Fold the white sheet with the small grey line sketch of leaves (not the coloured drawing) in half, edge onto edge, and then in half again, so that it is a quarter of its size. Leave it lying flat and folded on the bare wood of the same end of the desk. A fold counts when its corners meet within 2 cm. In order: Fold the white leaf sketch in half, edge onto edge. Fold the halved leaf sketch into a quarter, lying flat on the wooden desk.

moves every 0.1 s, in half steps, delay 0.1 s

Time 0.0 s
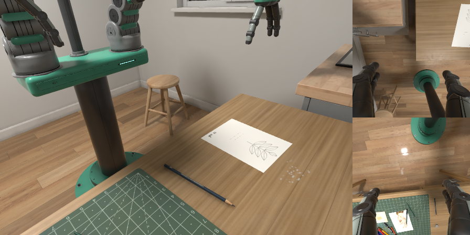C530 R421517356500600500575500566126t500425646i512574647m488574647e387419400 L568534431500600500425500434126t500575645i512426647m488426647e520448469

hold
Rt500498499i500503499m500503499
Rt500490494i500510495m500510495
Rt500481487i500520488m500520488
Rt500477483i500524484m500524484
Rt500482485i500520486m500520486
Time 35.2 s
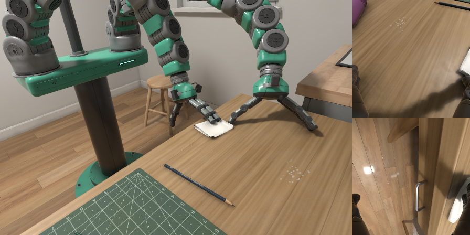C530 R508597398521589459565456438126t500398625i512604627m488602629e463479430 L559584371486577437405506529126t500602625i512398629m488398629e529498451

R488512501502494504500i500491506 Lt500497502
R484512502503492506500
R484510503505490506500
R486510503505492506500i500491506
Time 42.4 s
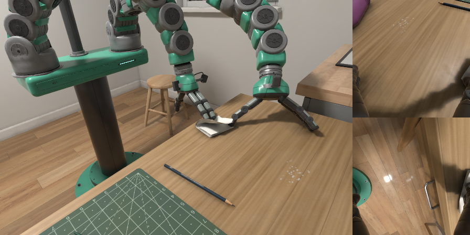C530 R508592405514596476549472417126t500398625i512603628m488603628e458477424 L559584369488577437403506525126t500603625i512398629m488398629e528498450

R500500500
Ri500498501m500498501 Lt500497502
Rm500498501
hold
hold
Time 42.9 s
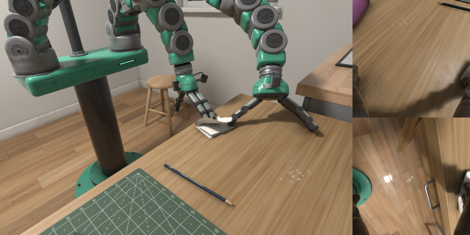C530 R508592405514596476549472417126t500398625i512600630m488601629e457477424 L559584369488577437403506525126t500602625i512398629m488398629e528497450

Ri500502499
hold
R498506502500500500500i500502499m500501499
R498512504498500498500
R498518504496500498500
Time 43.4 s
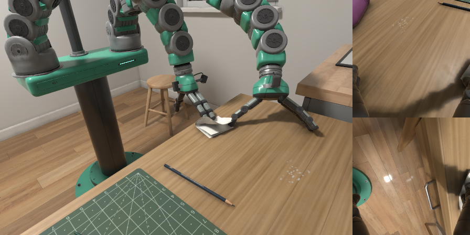C530 R508592406514596475548472417126t500398625i512603628m488601629e458477424 L559584369488577437403506525126t500602625i512398629m488398629e528498450

R498520502498500498500m500501499
R498514502500500498500i500498501
R498506500i500497502
R500488496
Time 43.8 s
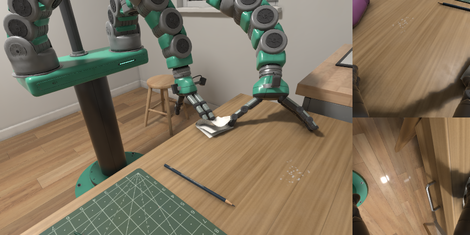C530 R508595406517594472547467418126t500398625i512604627m488604627e459478426 L559584370488577437403506525126t500602625i512398629m488398629e528497450

R497474492504500504500i500497502
R490468481504500504500i500498501m500499500
R479472470504500504500i500501500 Lt500498503
R477490468504500504500i500502499m500502499
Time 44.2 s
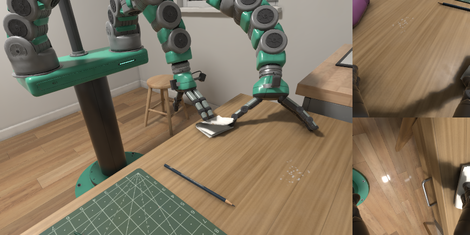C530 R507589403515595474548469418126t500398625i512600630m488600630e456475423 L559584369488577437403506525126t500602625i512398629m488398629e528498450

R480506476504500504500 Lt500497503
R485516489
R490516503
R493512511 Lt500496503
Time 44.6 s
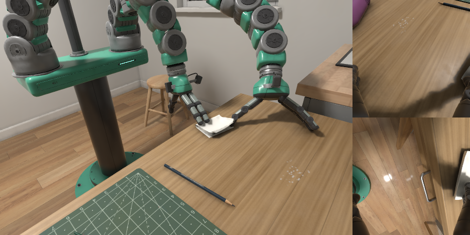C530 R503591399514596476548472417126t500398625i512602629m488603628e452475417 L559584369488577437403506525126t500603625i512398629m488398629e528498450

R493508511
R495508509500500498500
R497512508498500498500
R497518506498500498500e515504513 Lt500496503
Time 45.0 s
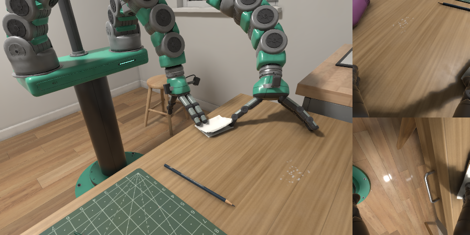C530 R502592401515596475548471417126t500398625i512603629m488603628e453475418 L559584369488577437403506525126t500602625i512398629m488398629e528498450

R496522502498500498500i500499500m500499500
R496516500
Rm500496503
R498508500i500496503
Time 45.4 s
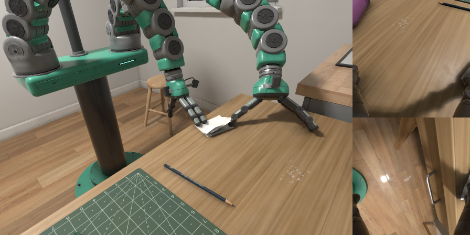C530 R501595402517594472548467419126t500398625i512605627m488605627e456475422 L559584370488577437403506525126t500602625i512398629m488398629e528497450

Rm500496503
Ri500496503
Ri500495503m500495503 L504498500
L506484501
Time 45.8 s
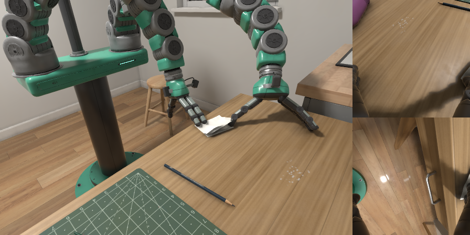C530 R501595402517594472548467419126t500398625i512604627m488604627e456475422 L559584369488577437403506525126t500602625i512398629m488398629e528498450

Ri500495503m500495503 L508470503t500496503
Rm500496503 L506460503t500501500
Ri500496502 L494460501t500503498
L480468496
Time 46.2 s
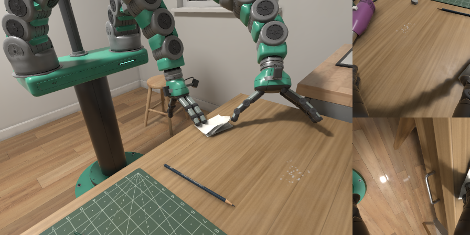C530 R502594402518594471548466419126t500398625i512602628m488602628e456475422 L560578370491577437404509525126t500600627i512398629m488398629e528493452

L473486492
L473506490
L483522492
L493530493
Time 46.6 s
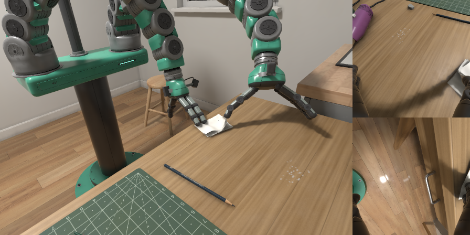C530 R502594402518594471548466419126t500398625i512602628m488602628e456475422 L555576368491577436404509525126t500602626i512398629m488398629e525488452

L504532496
L506528497
Rm500496503 L510518501
L513512505t500500499
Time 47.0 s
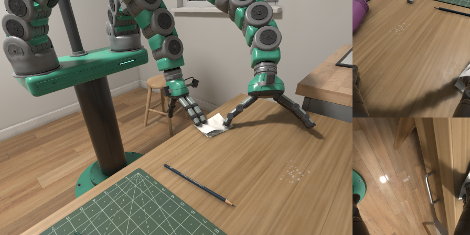C530 R502594402518594471548466419126t500398625i512602629m488602628e456475422 L556582368490577437404508525126t500602626i512398629m488398629e525493450

L513514505
Ri500497502 L506516503
R504496504502508504500 L502512500
R513482507500514502500 L502510500
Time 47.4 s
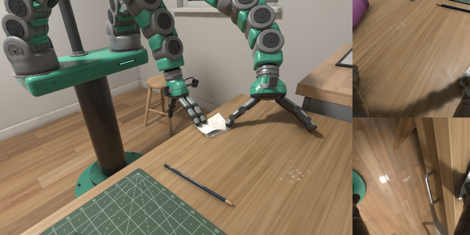C530 R502594402518594471547466419126t500398625i512602629m488602629e456475422 L557584368489577437403507525126t500602625i512398629m488398629e526496450

R534476517498512498500m500498501 Lt500501500
R553478527496506496500i500501500m500502499
R557492531496502498500i500503498m500503498
R553504527m500503498
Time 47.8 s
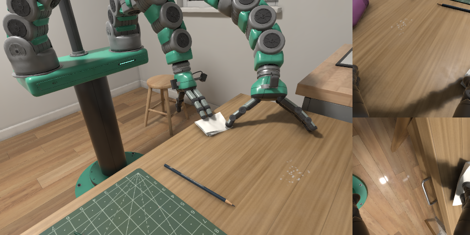C530 R509590406516593467541464416126t500398625i512600630m488601630e459474428 L558584368489577437403507525126t500603625i512398629m488398629e527497450

R536516519
R513530511i500501499
R502532504 Lt500499501
R498528502
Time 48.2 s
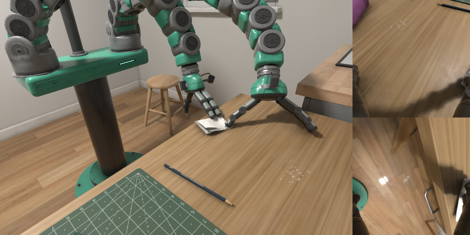C530 R515595409516593467541463416126t500398625i512603628m488603628e465479434 L558584368489577437403507525126t500603625i512398629m488398629e527497450

R498520502 Lt500498501
Rm500498502
Ri500497503m500497503
Ri500496503m500496503
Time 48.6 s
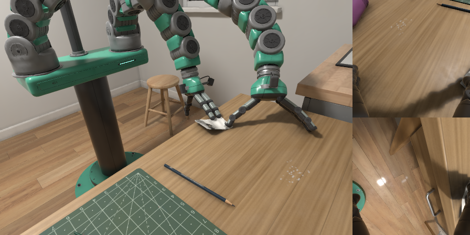C530 R516597409518592464539460417126t500398625i512605626m488605626e466481436 L558584368489577437403506525126t500602625i512398629m488398629e527497450

Ri500495504m500495504
Ri500494505m500494505 L502498500
R496508500m500494504 L506490501
Ri500494504 L518486504t500499501
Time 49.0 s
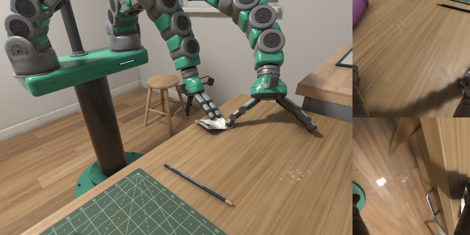C530 R516597409518592464539460417126t500398625i512605627m488605627e466481436 L558583369489577437403507525126t500602626i512398629m488398629e527496450

Rm500494505 L529486509
Ri500494504m500494504 L531474511t500501500
Rm500494504 L527462511
L517470506
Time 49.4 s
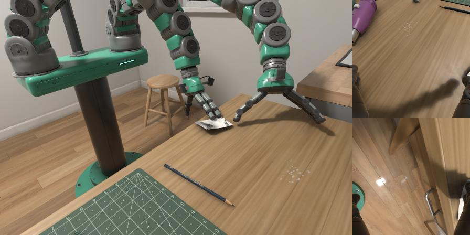C530 R516596409519591464539459417126t500398625i512603628m488603628e466481436 L563579370491577437404509525126t500602626i512398629m488398629e529495452

hold
L500500500
hold
R494510503
R494496503 L499500506
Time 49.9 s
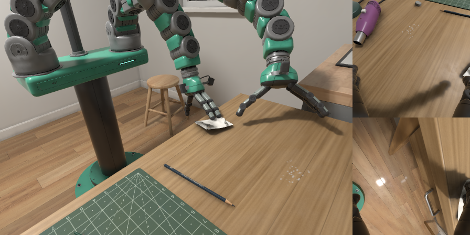C530 R516596409519591464539459418126t500398625i512602628m488603628e466481436 L565576371491577437404509525126t500603626i512398629m488398629e530493453

R494478501507496505500 L495498515
R483462494509490507500 L489496527
R470450481511484507500i500502499m500501500 L479492538
R462448461511478507500i500504497m500504497 L468492541
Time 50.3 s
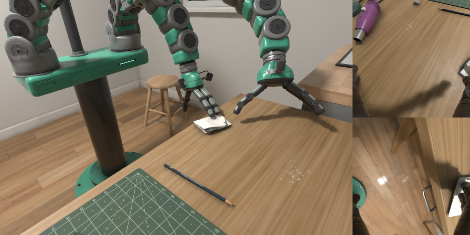C530 R513590408517593468544463418126t500398625i512597632m488597632e463477433 L563576375491576436404510525126t500602626i512398629m488398629e529491455

R463452443513474509500i500504497m500504497 L459500538
R472470438511474509500 L458506524
R483486445509480507500 L461514510
R492498463504488504500 L474524502
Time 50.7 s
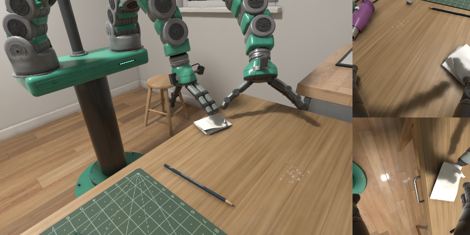C530 R507582397517596479560472425126t500398625i512600630m488600630e450471417 L555576382491576436404510525126t500603626i512398629m488398629e527483462

R500502478m500502499 L490528499
R501504492 L498530500
L500528502
L500526502
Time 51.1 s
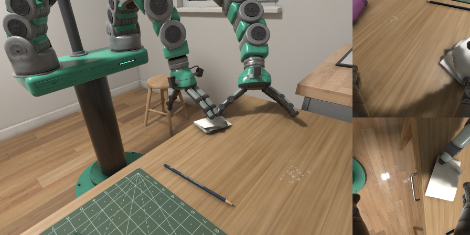C530 R506583393517597481563474427126t500398625i512601630m488603629e448472412 L552582382491577436404509525126t500603626i512398629m488398629e526486461

L498526502
L498522502t500498501
hold
hold
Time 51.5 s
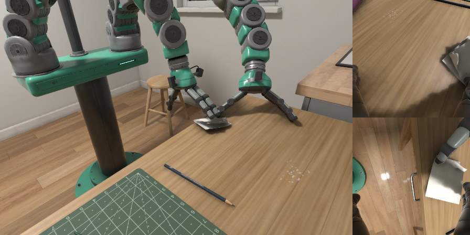C530 R506583393517596480563474427126t500398625i512601630m488603629e448472413 L552584382488577437403505525126t500603625i512398629m488398629e527489460

hold
R511516505500506500500
R519534508500514500500
R519540510500516500500 Lt500498501
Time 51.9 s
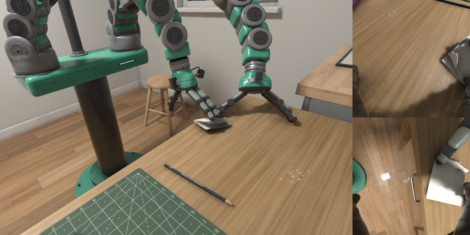C530 R507585394517597480561474425126t500398625i512601630m488603629e449473413 L552585382487577438403504525126t500602625i512398629m488398628e528490460

R519536510500516500500
R519524508
R519512506
R517504506
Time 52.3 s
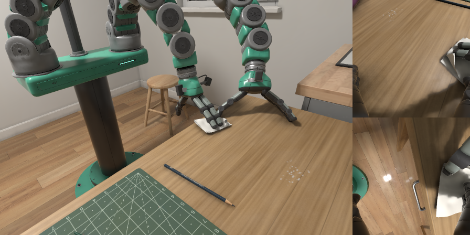C530 R511591396514597479554474420126t500398625i512601630m488603629e456479418 L552585382487577438403504525126t500602625i512398629m488397628e528489460

R519502508
R521502508 Lt500499501
R518502504
R518502504
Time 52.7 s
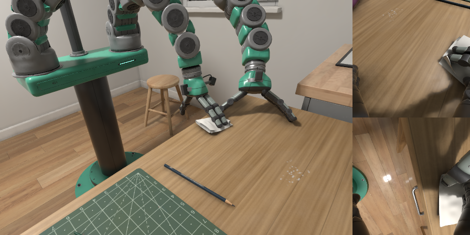C530 R515592397514597479554474420126t500398625i512601630m488603629e459481421 L552585382487577438403504525126t500602625i512398629m488397628e528489460

R516502504i500502498
Ri500503498
R504500502
Ri500503498
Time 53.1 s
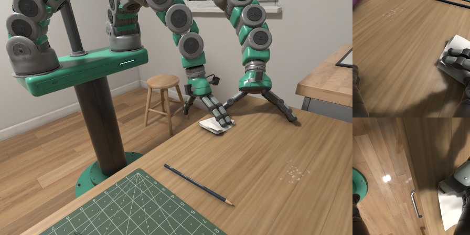C530 R518592398515597479554474420126t500398625i512603628m488603629e462482424 L552585382487577438403504525126t500602625i512398629m488397628e528489460

R500500500i500499500 Lm500501501
Ri500499501
Ri500499501
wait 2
R504496502
R509492505 Lt500498502
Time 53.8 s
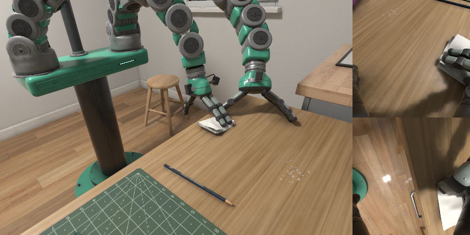C530 R518592398515597479554474420126t500398625i512603628m488603629e462482424 L552585382487577438403504525126t500602625i512398629m488398629e528489460

R511494507
R509502507
R507508507 Lm500501500
R505512506
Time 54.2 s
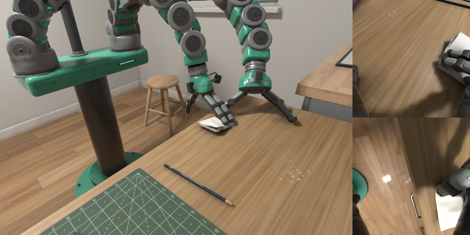C530 R519591399515597479554474420126t500398625i512603628m488603629e463482425 L552585382487577438403504525126t500603625i512398629m488398629e528489460

R502516502i500499500
R500518500 Lt500497502m500499499
hold
R500510500i500498501m500498501 Lm500498498
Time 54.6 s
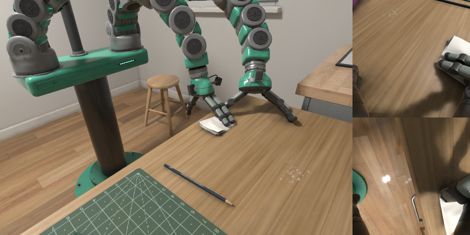C530 R520593400516596477553473420126t500398625i512603628m488604627e464483426 L552584382488577438403504525126t500603625i512398629m488400630e528489460

R502504496i500498501 L503510494m500498498
R507500491i500498501m500498501 L509508487
R514500483m500499501 L518506480m500497498
R518504478 L524506476
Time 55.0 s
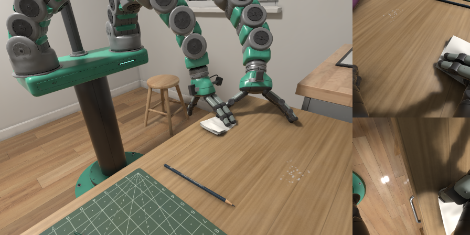C530 R522593399517596477553472420126t500398625i512601629m488601629e464483426 L553584382487577438403504525126t500602625i512398629m488399630e528490459

R516506480i500501499 L522506478495500490500
R511506489m500500499 L512508483m500501500
R504504496i500501499 L505508489t500497503m500501501
R500504498
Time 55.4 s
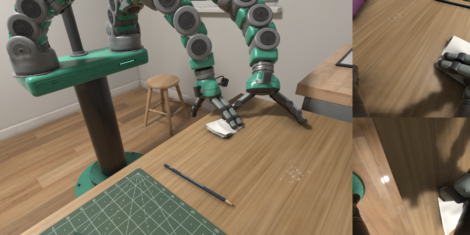C530 R525593395516596478553473420126t500398625i512602629m488602629e467486426 L557584378487577437404505526126t500602625i512398629m488397628e529493457

Rm500501499 L502508496
Ri500502499m500502499 Lt500496503
R498502498m500502498
R498490498i500501499 Lt500495503
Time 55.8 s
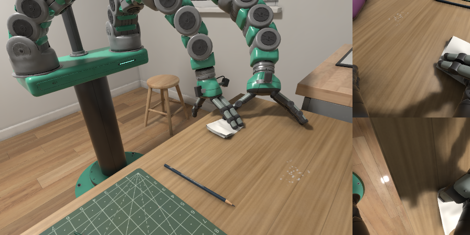C530 R525593395516596477553472420126t500398625i512602629m488602629e468486427 L557584378487577437404505526126t500603625i512398629m488397628e529493457

R498474498 L502506496
R496458498500500500500i500499500m500501499 L502494496
R490450501498500500500 L502478498t500496503
R467456507496500498500 L504460500
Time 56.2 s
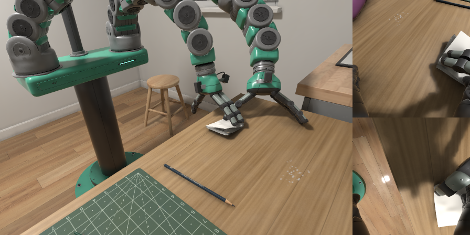C530 R525588395515596478554473420126t500398625i512602629m488601630e466482426 L557584378488577437404506526126t500601626i512398629m488397628e528493457

R445468515494500497500i500502499 L507448505t500502499
R434478520493500495500 L519444514t500503498
R433490516494500497500 L532450523t500503498
R455498510 L526470518
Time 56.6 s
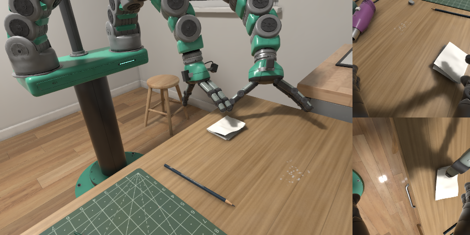C530 R515580397519594473553467422126t500398625i512603628m488601629e456471422 L559574379490577436404509525126t500600627i512398629m488397628e528485459

L511492507
hold
hold
R511510507500494500500 L506504473500502500500
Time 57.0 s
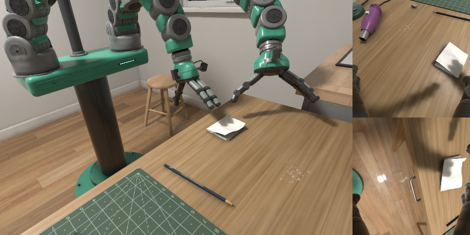C530 R510580399519594471552466422126t500398625i512603628m488601629e453468421 L563570381491577436404509525126t500602626i512398629m488397628e530483462

R521520512498488498500 L511512447500504500500
R525524512498488498500 L510518433500504500500
R523524512498490498500 L506524433500504500500
R519524512 L499528450
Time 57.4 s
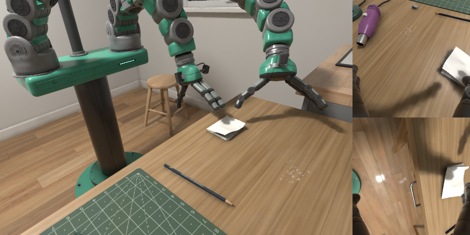C530 R513583400521594472557465426126t500398625i512603628m488601629e455471423 L565572373489577437404508528126t500602626i512398629m488397628e530491454

R515524513498498498500 L502536474
R513524509 L501536488
R509522505 L501536494
R504520502500500498500 L502532498
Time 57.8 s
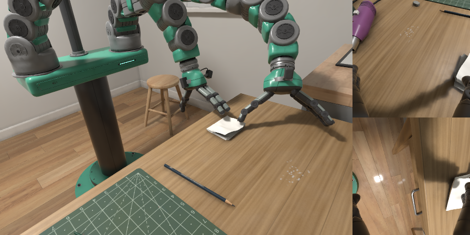C530 R517588403522593471559463428126t500398625i512603628m488601629e460476426 L564579365487577437405508529126t500602626i512398629m488397628e530500448

R502520500 L502526500
R500524500 L500514500
R500526502
R498526504
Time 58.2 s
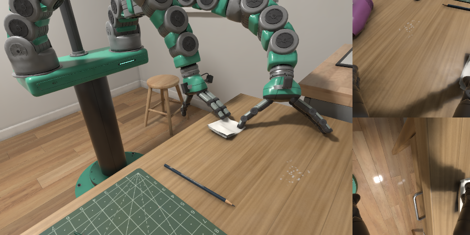C530 R517592403523593471558463428126t500398625i512603628m488601629e461479426 L565584365487577437404507529126t500602625i512398629m488397628e530505447

R496524504
R496518502
Ri500498502 L500504500
Ri500497502 L500492500
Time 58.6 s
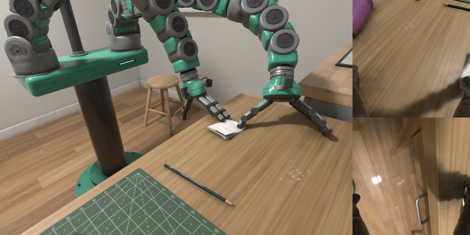C530 R517596404525592469557461428126t500398625i512605627m488604627e463481427 L565584365487577438404506529126t500602625i512398629m488397628e531505447

Ri500496503m500498502 L498474498
Ri500496503m500497502 L489458493
Ri500496503 L477454486
Ri500495503m500496503 L457470468500506498500
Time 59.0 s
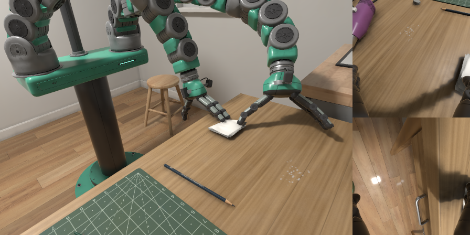C530 R518596404525592469557460428126t500398625i512604627m488605627e463481427 L564579365488577437404508528126t500602626i512398629m488397628e529500448

Ri500495503m500496503 L443490453500512500500
L450512457500512500500
L469526471
R492512503 L486534483500502500500
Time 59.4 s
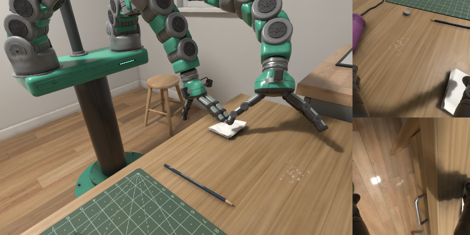C530 R518596403525592469557460428126t500398625i512603628m488603628e463481427 L555576358485577438406509534126t500602626i512398629m488397628e524498442

Rm500496503 L495536492
L500530498
R492508503505500506500 L500522500
R492492501 L500512500
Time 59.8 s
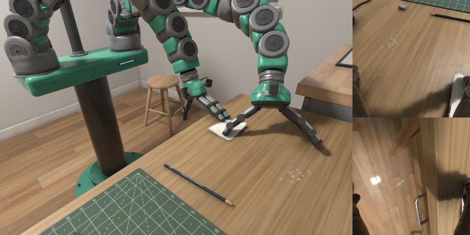C530 R518596403526592469557460428126t500398625i512603628m488603628e463481427 L552583355484577438407509535126t500602626i512398629m488397628e524504440

R489476495i500496502
R476470480
R458474464i500503498m500502499
R452490458i500506496m500503498
